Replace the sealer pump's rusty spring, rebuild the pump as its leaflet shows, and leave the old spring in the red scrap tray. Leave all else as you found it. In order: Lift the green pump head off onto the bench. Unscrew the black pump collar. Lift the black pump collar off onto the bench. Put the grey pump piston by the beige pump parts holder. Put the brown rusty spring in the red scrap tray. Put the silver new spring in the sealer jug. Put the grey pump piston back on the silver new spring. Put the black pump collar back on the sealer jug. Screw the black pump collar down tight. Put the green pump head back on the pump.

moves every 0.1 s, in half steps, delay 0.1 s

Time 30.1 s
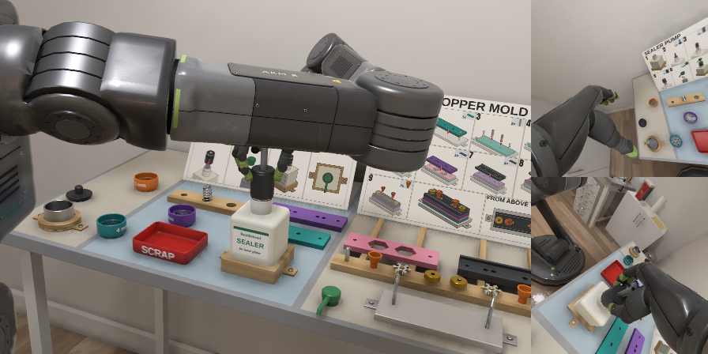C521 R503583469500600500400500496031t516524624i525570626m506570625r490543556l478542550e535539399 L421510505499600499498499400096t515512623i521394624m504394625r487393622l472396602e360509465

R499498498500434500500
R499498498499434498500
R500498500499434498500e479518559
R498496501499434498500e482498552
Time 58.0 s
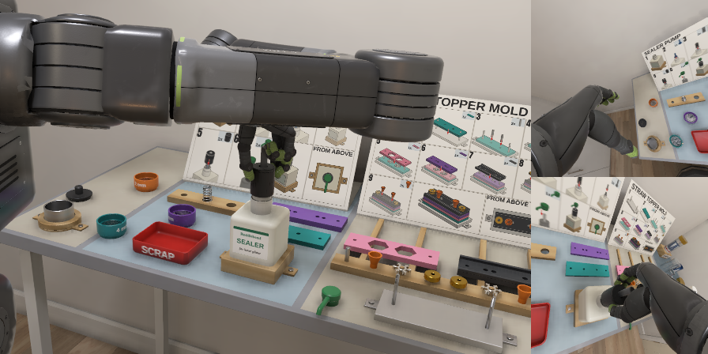C521 R503582469500600499583501556035t515523625i524573626m506573626r490540566l479539560e536530398 L421510505499600499498499400096t515512623i521394624m504394625r487393622l472396602e359509465

Rt503532488i498480494m499481493l500500497
Rt504535486i498479494m499480492r500500497
Rt504536486m500481493r500500497l501501497
Rr500500497
Rr500500497l501501498
Rr500500497l500500498
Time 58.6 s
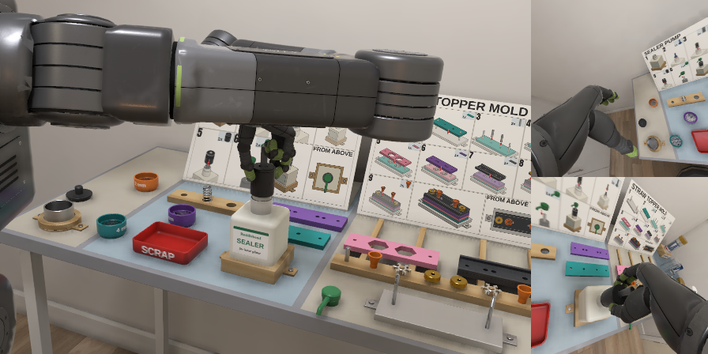C521 R503582469500600499583501556032t515524624i525571625m506571625r490540561l479540555e536530398 L421510505499600499498499400096t515512623i521394624m504394625r487393622l472396602e359509465

hold
R496496497500496500500r500501497l500500498
R496496497500474500500
R497496499500450500500
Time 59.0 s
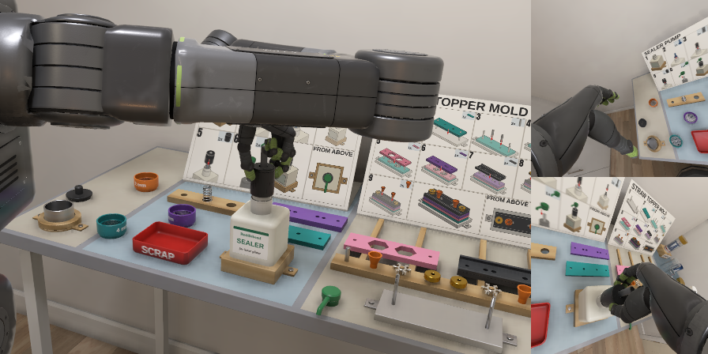C521 R503582469500600499581501558032t515524624i525571625m507571625r490541558l479540553e536529396 L421510505499600499498499400096t515512623i521394624m504394625r487393622l472396602e359509465

R496494497502438499500r500501499l500501499
R496494497502434499500e503484428
R496494497500434500500
R496494497501434502500i497479494r499501499l500501499
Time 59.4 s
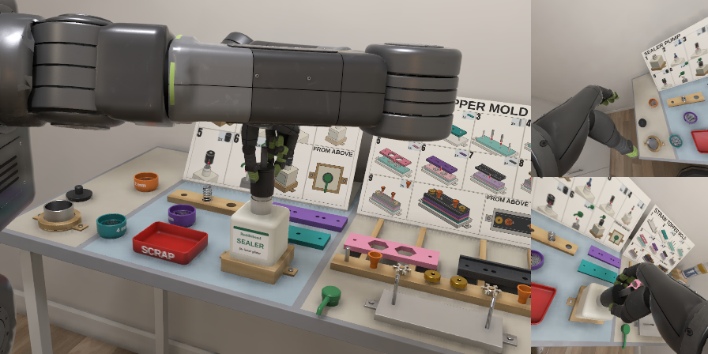C521 R503582469501600499550500587032t515524624i525571625m507572625r490541557l478541551e537526383 L421510505499600499498499400096t515512623i521394624m504394625r487393622l472396602e360510465

R496494497501434502500e496486446
R496494497501432502500
R496494497501434502500
R496496497501434502500
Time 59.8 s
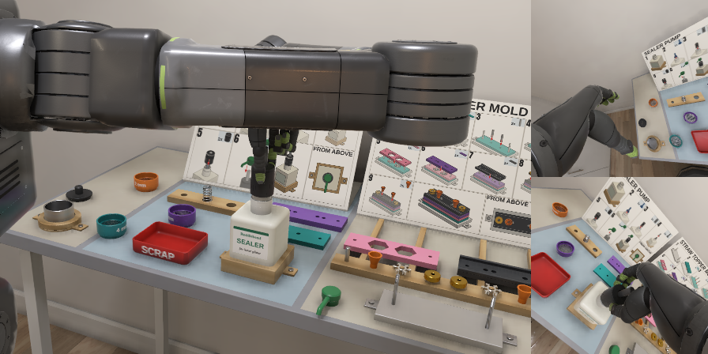C521 R503582469500600499507501600032t515524624i525571625m507572625r490542556l478542551e536524374 L421510505499600499498499400096t515512623i521394624m504394625r487393622l472396602e359509465

R495496498500434500500
R495494498500434500500
R495494498500432500500
R496494497501432502500
